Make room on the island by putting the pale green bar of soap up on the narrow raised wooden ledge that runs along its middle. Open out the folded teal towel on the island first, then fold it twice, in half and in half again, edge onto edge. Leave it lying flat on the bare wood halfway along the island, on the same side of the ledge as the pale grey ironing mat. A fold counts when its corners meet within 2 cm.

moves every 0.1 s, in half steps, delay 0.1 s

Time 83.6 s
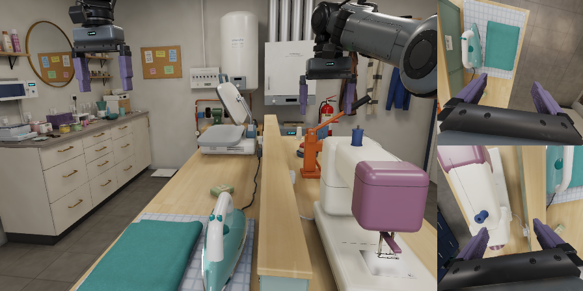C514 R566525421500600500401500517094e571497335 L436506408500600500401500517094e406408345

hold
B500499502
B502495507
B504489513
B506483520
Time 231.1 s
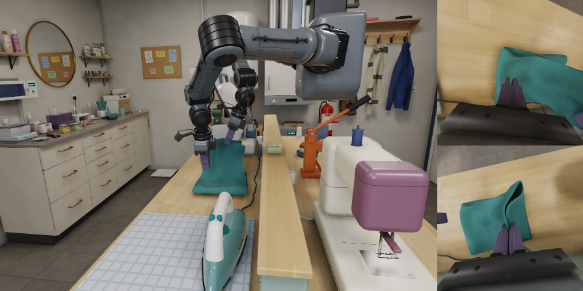C514 R507573542464593507517499598006e519463594 L486585499505597526516474595004e502480420

hold
hold
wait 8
R501514502500500494500
R500526506501500487500
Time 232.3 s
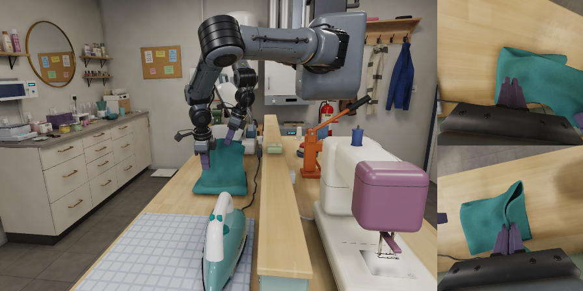C514 R507573542464593507517499598006e519463594 L486585499505597526516474595004e502480420

R501534508503500481500
R501536508503502481500
R502538510501502482500
R503538514500500485500
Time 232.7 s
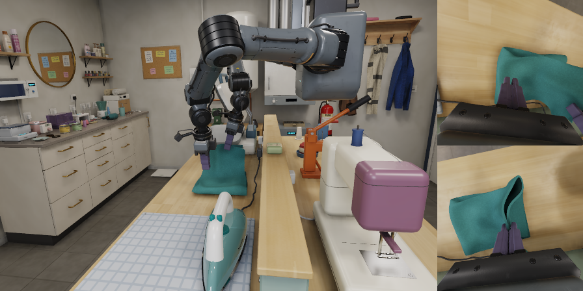C514 R507581544477597509518495598006e518470596 L486585499505597526516474595004e502480420

R503536514498500486500
R503534514497502488500
R503532514496502491500
R502528510496500491500e501514508
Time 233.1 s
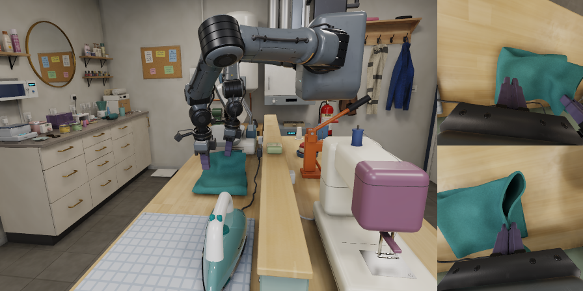C514 R508588547486599508518495598006e518474599 L486585499505597526516474595004e502480420

R502518506e500506500
Re500502500
hold
hold
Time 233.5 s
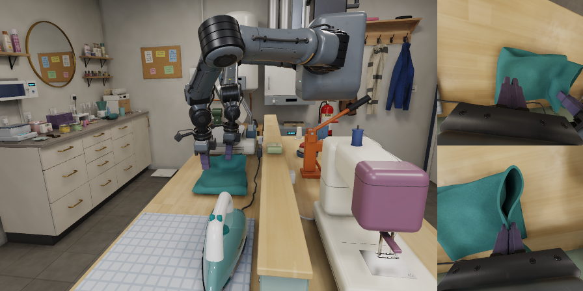C514 R508592548490599506517495598006e518476601 L486585499505597526516474595004e502480420

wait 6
R498478490503500497500 L497500488
R496456480508500494500 L495498478
R495444472510500494500 L492498471
R496440469510500492500 L492498469
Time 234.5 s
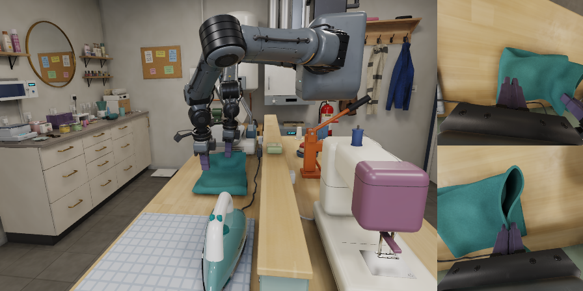C514 R508586545493599510517491598006e518471596 L485585496505597526516474595004e504480417

R495438467510500492500 L491498467
R494438464508502493500 L491498467
R495440461508502494500 L491500467e512492482
R495442461508500494500e509452442 L491500467
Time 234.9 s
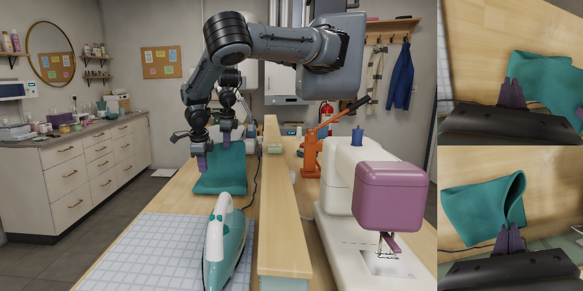C514 R507574539498599515517486597006e518465589 L483584489505597526516474595004e506480413

R493444457507500495500e515444436 L490500465
R493444455507500495500e515454442 L492500464
R494448453507500495500e515464442 L492500464
R493450451505500496500e522458437 L492500464
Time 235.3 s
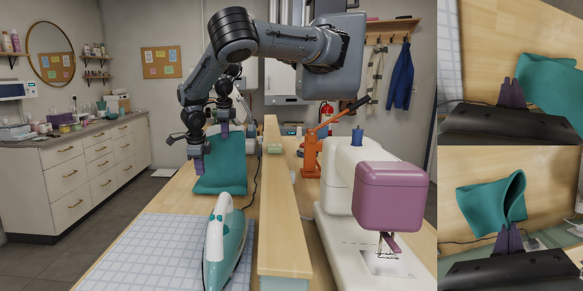C514 R505561530502598521517480596006e520455577 L481584482505597526516474595004e509479408

R492452449503500497500e524462438 L491500463
R492456445504500498500 L492500464
R493468440504500498500 L493500466e518508475
R492484438 L494500470e518516475
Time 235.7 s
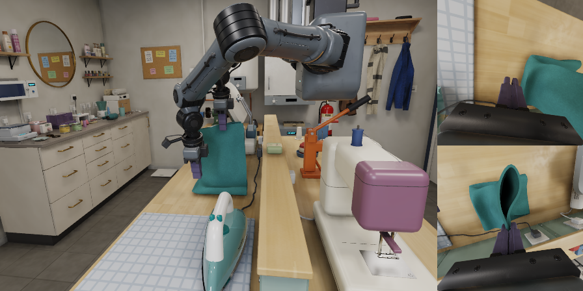C514 R503550518504597523516476596006e524448563 L479584474505597526516474595004e512479404

R494508459 L497500482
R497526482 L500500494
R498522494 L500500500
R499508498
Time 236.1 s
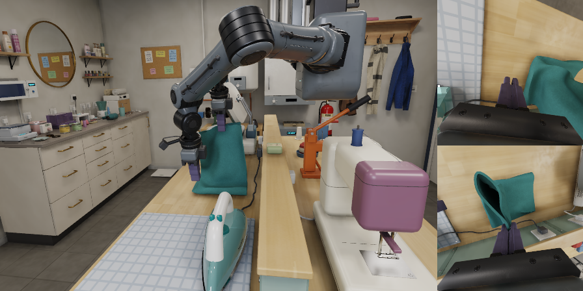C514 R502551509505597524516475596006e526450554 L478584470505597526516474595004e515481401

hold
hold
hold
hold
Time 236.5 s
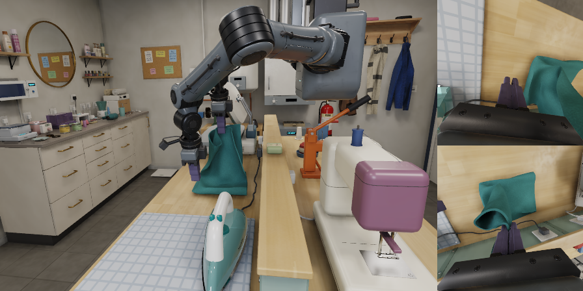C514 R502552509504597524516476596006e525451553 L478584469505597526516474595004e515481400

hold
hold
hold
hold
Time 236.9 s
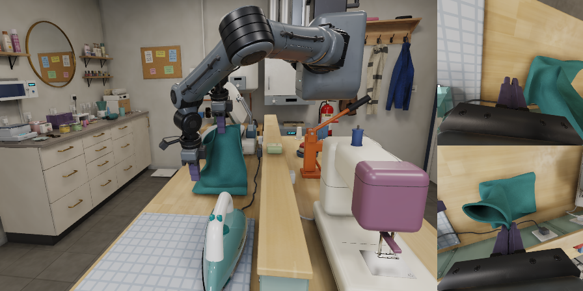C514 R502552509504597524516476596006e525451553 L478584470505597526516474595004e515481400

hold
hold
hold
hold
hold
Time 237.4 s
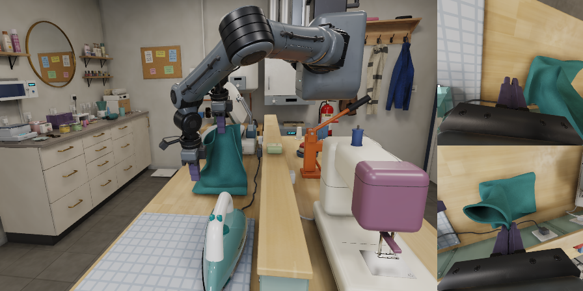C514 R502552509504597524516476596006e525451553 L478584470505597526516474595004e515481400

hold
hold
hold
hold
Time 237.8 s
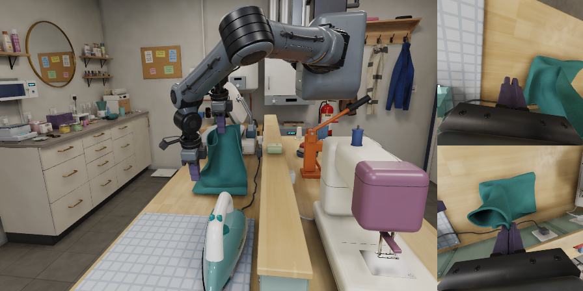C514 R502552509504597524516476596006e525451553 L478584470505597526516474595004e515481400

hold
hold
hold
hold
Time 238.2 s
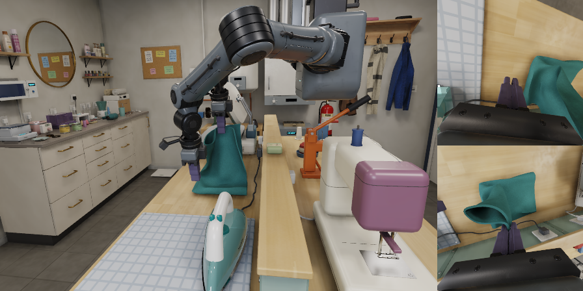C514 R502552509504597524516476596006e525451553 L478584470505597526516474595004e515481400

hold
hold
hold
hold
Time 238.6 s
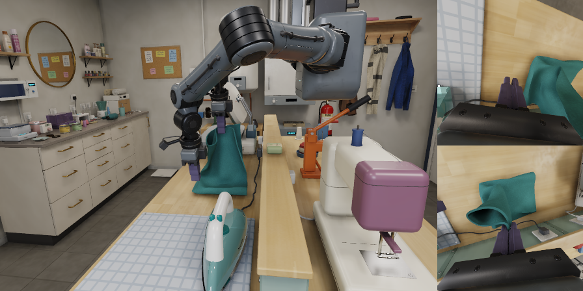C514 R502552509504597524516476596006e525451553 L478584470505597526516474595004e515481400

hold
hold
R499496498 L499500498
R498478490493502499500 L496500491
R496458480486502497500 L492500480
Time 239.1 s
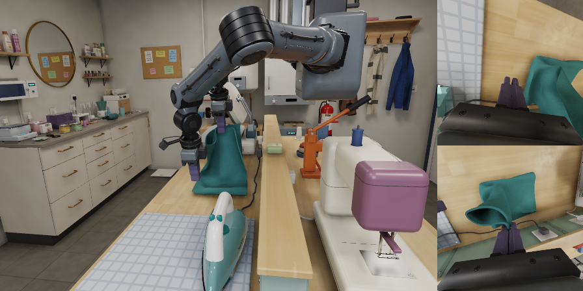C514 R502551508505597523516476596006e526451553 L478584469505597526516474595004e515481400

R493446473483500496500 L489500474
R494446464481500495500 L489500468
R492452454478502494500 L487500464
R491466447480502493500 L487500462
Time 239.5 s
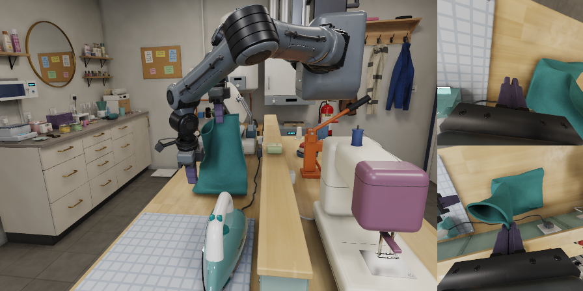C514 R500540501507599510517489598006e526447559 L476584463505597526516474595004e517481398

R492496445483502496500 L488500466
R494526448488500498500 L492500475
R494540464493500499500 L495500489
R496540480 L498500496
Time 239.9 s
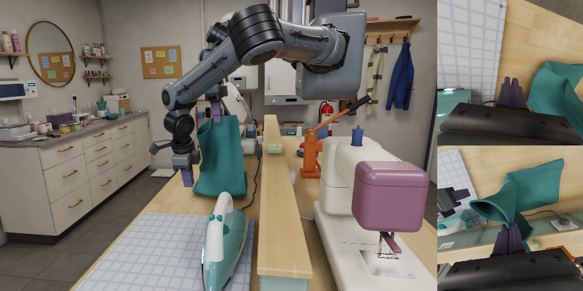C514 R499541490510599499517499599006e525450557 L473584457505597526516474595004e519481396

R499524492
hold
hold
R500500500
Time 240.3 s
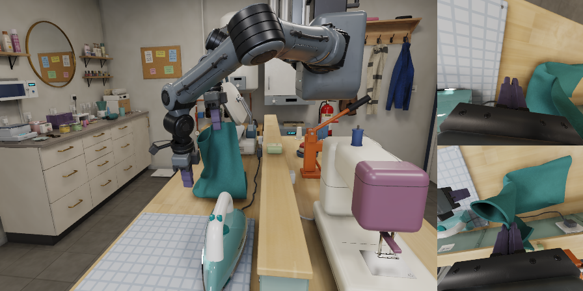C514 R498545488510599498518500598006e524454554 L473584457505597526516474595004e519481396

hold
hold
hold
hold
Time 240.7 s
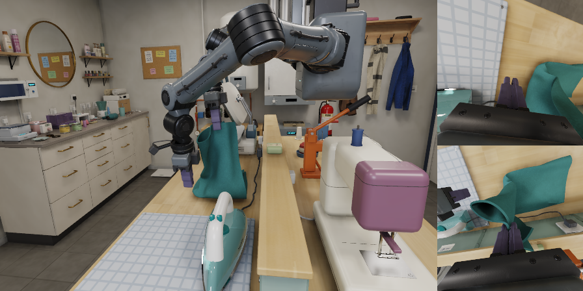C514 R498545488510599498518500598006e524454554 L473584457505597526516474595004e519481396

hold
hold
hold
hold
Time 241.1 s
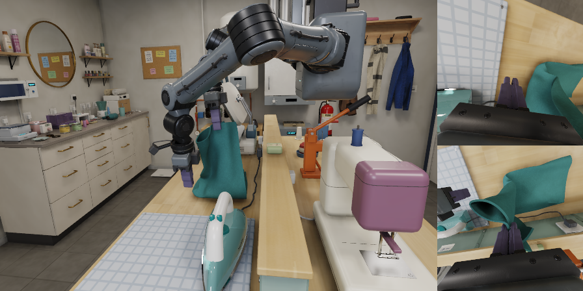C514 R498545488510599498518500598006e524454554 L473584457505597526516474595004e519481396

hold
hold
hold
hold
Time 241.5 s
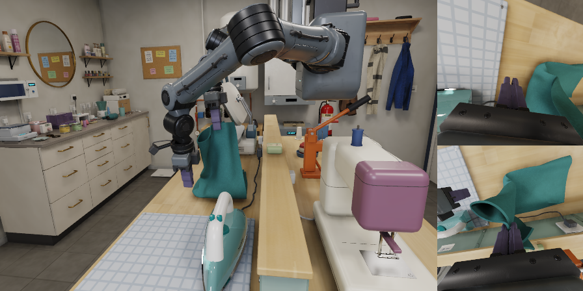C514 R498545488510599498518500598006e524454554 L473584457505597526516474595004e519481396

hold
hold
hold
hold
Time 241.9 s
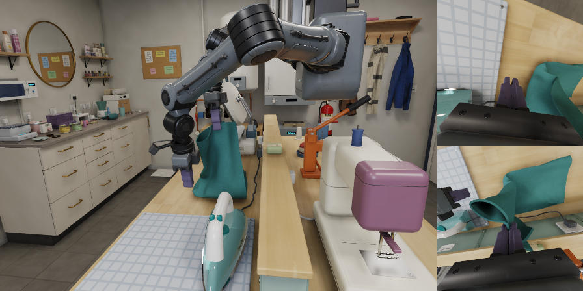C514 R498545488510599498518500598006e524454554 L473584457505597526516474595004e519481396

hold
hold
hold
hold
hold
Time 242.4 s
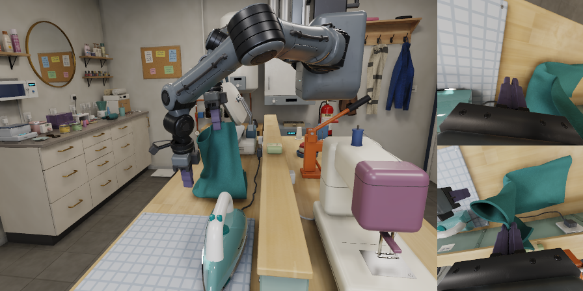C514 R498545488510599498518500598006e524454554 L473584457505597526516474595004e519481396

hold
hold
hold
hold
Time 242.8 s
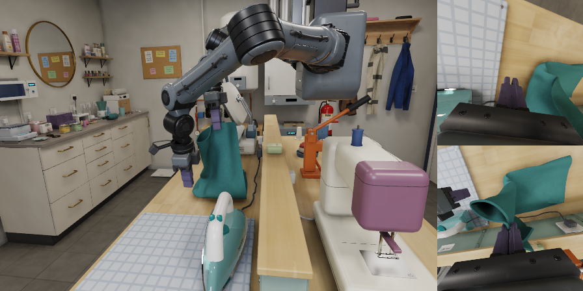C514 R498545488510599498518500598006e524454554 L473584457505597526516474595004e519481396

R499500503498500501500
R502506521492500501500
R507512543485500500500
R508514555480500499500
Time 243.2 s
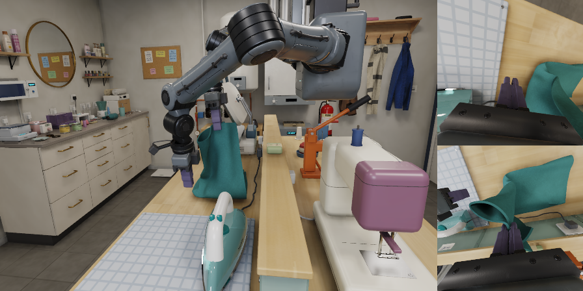C514 R499546491510599494517504598006e523454559 L473584456505597526516474595004e519481396

R509518559480502499500
R510520561480502499500e492516607
R510522561480500499500
R507524560485500500500
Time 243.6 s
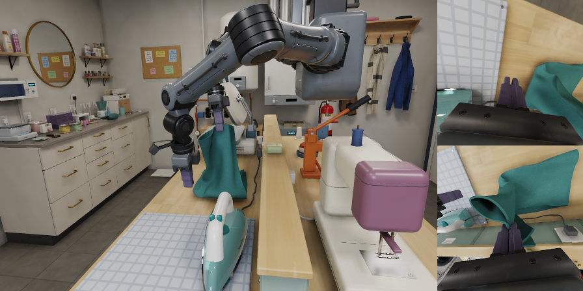C514 R501551505509597479518519597006e519457583 L473584457505597526516474595004e519481396

R507530560487500501500
R508534557489500500500
R508536557492500501500
R508538555497502503500
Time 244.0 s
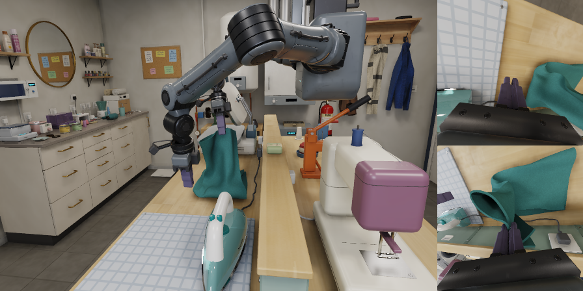C514 R503557517509595471518528594006e521463602 L473584457505597526516474595004e519481396

R508540555502502506500
R508542555510500509500e508500520
R509542553516500513500
R508534540516502513500
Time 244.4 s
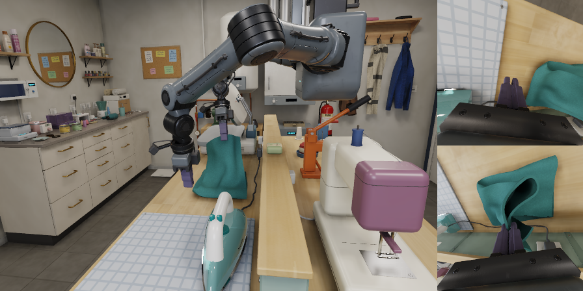C514 R505567530503597475517524595006e524466611 L473584457505597526516474595004e519481396

R505524528513502510500
R502514516509500505500
hold
hold
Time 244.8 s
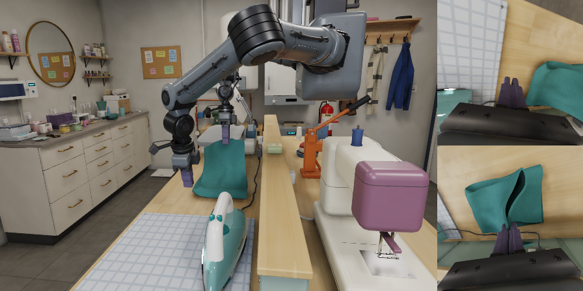C514 R506571535497598483517518597006e523466610 L473584457505597526516474595004e519481396

hold
hold
hold
hold
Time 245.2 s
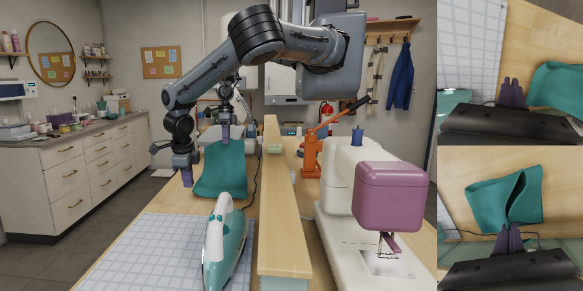C514 R506571535497598483517518597006e523466610 L473584457505597526516474595004e519481396

hold
hold
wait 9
R499504503506502508500
R500508504511502517500
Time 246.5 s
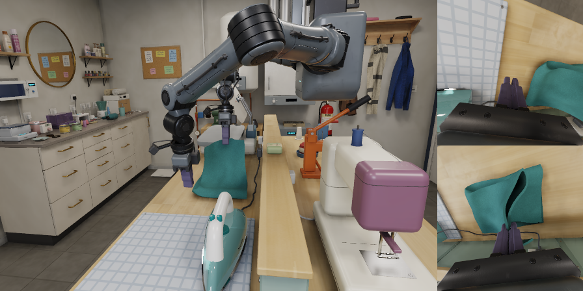C514 R506571535496598483517517597006e523466610 L473584457505597526516474595004e519481396

R500510506516502524500
R500512506520502527500
R500514506520502528500
R500512506520504527500
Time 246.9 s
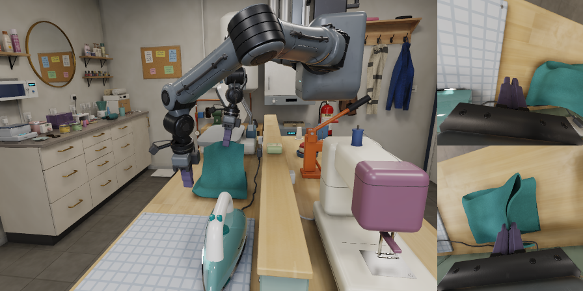C514 R506574536479598496516508598006e521464602 L473584457505597526516474595004e519481396

R501510508518502523500
R501514508516502517500 L500500500501500502500
R501524513510502504500
R503534518507502491500
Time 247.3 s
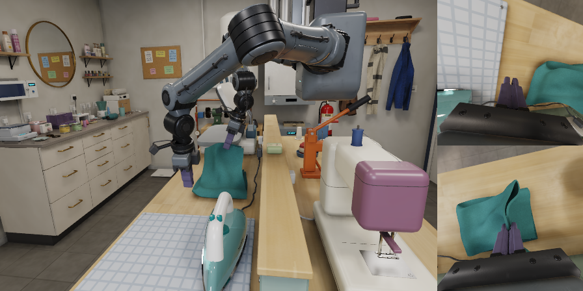C514 R506578538465593509518498598006e517466587 L473584456504597526517474595004e520481395

R503538523504502483500e497520514
R504538520502500480500e498516522
R504536520501500480500
R504534520497502482500
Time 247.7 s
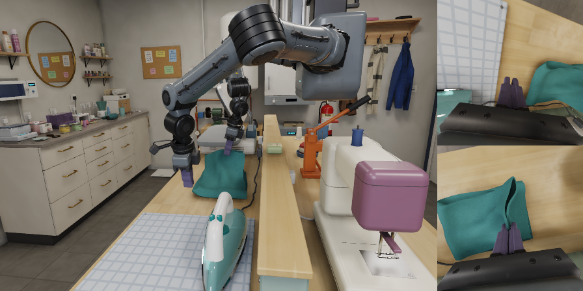C514 R507585542477597511518493598006e517469590 L473584457504597526517474595004e520481395

R504532520495500483500
R503526518497500486500
R502514510499500492500
R501504502
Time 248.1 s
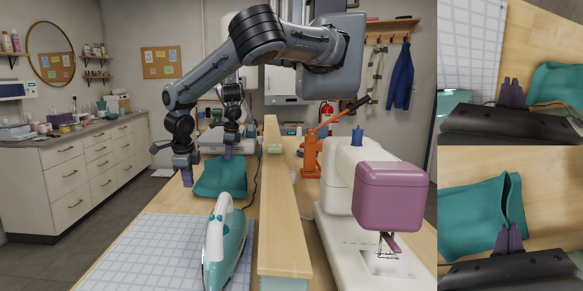C514 R508592546488599508518494598006e517474596 L473584457504596526517474595004e520481395

hold
hold
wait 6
R500502504497500499500 L506502519
R502506510 L513502536
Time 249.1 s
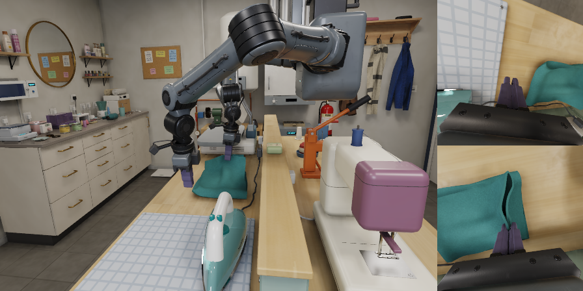C514 R508592546489599508517494598006e517475597 L473584457504597526517474595004e520481395

R502506514496500500500 L516502545499500498500
R501508513495500498500e508516536 L516502545e478494520
R501512513495500498500e509526544 L516502545
R501516513491500499500e511528543 L518502544
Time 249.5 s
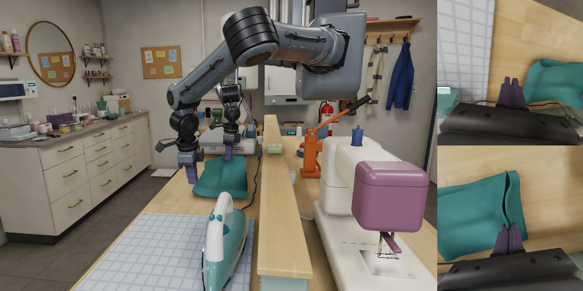C514 R508594549490599504517498598006e519478605 L477585467505597525516474595004e515480400

R502522510488500498500 L516504545
R502526510488500496500 L518506544
R501526508486498497500 L517506543
R501528508484498498500e526544558 L517508543
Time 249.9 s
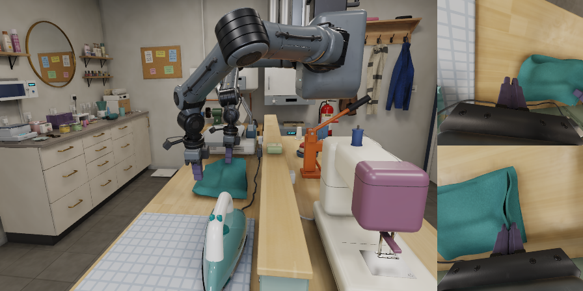C514 R508598551491600495517506598006e522483613 L481586476505597525516474595004e511481404

R501530508483500496500e530552557 L516508539
R500526506486500497500e523534540 L512506530
R498514501491500499500e512514519 L504502516
Re503500507
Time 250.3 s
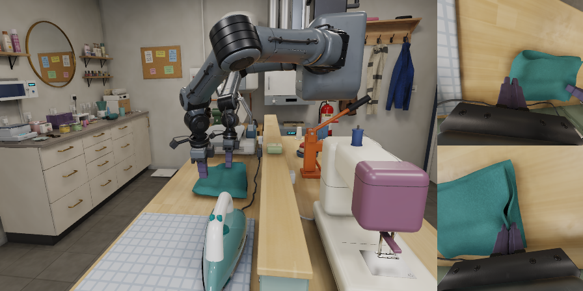C514 R508604553493599484517516597006e527491622 L484587484505597525516474595004e509483408

hold
hold
R500500500498500501500
R499500503
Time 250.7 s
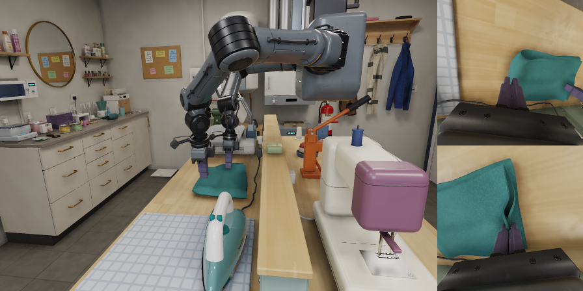C514 R508605553493598484517517597006e527491622 L484587484505597526516474595004e509483408

R499500507496498500500
R497502508494498500500
R499502507496500500510 L500500500
hold
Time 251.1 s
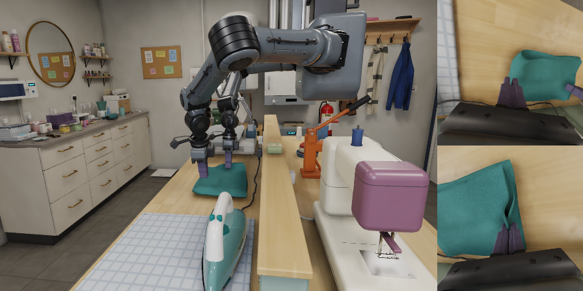C514 R508605554493598481516520597006e529491624 L484587484505597526516474595004e509483408

R498500501
hold
hold
hold
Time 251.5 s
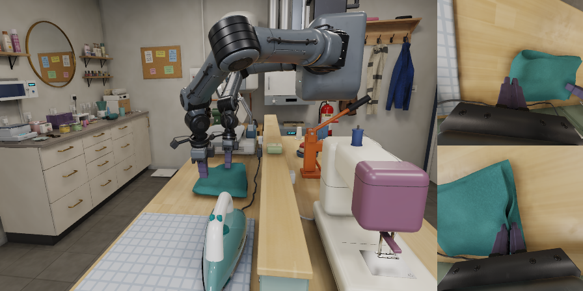C514 R508605554493598480516521596015e529491625 L484587484505597526516474595004e509483408

R500500500500500500518
hold
hold
hold
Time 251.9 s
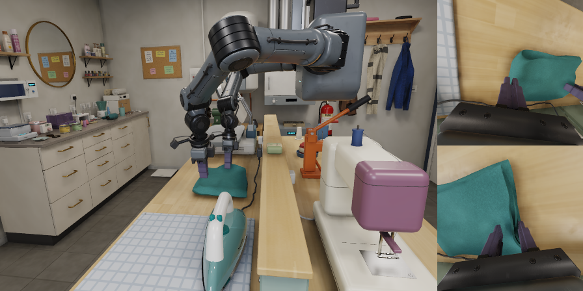C514 R508605554493598480516521596034e529491625 L484587484505597526516474595004e509483408

R500500500500500500516
R501500502
R502498504500500500512
R500496506
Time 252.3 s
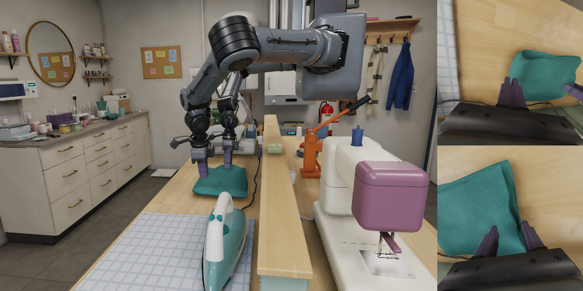C514 R508605554493598480516521596050e529491625 L484587484505597526516474595004e509483408

R500492506
R500488506
R501482508
R502474510502500499500
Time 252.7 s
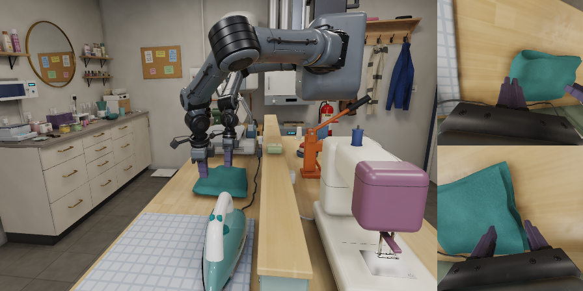C514 R508603555493598480516521596060e530490627 L484587484505597526516474595004e509483408

R502466510503500497500
R502460510506500493500
R505454511508500494500
R507458508
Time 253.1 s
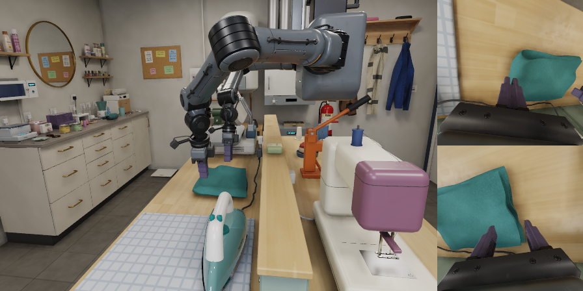C514 R509595558496598483517517597060e531483628 L484587484505597526516474595004e509483408

R507466506504500498500
R503482503
R498494501502500499500
hold
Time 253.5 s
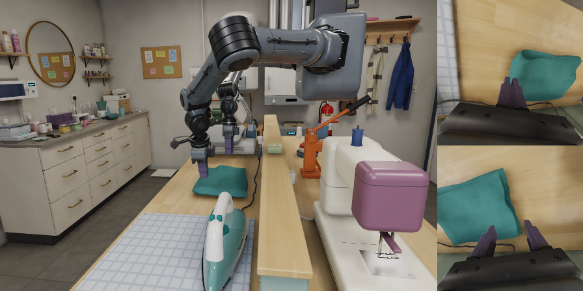C514 R510589559497599486517515597060e531479628 L484587484505597526516474595004e509483408

hold
L503502503497488499507
L507504508495476498515
L508506510494468496500
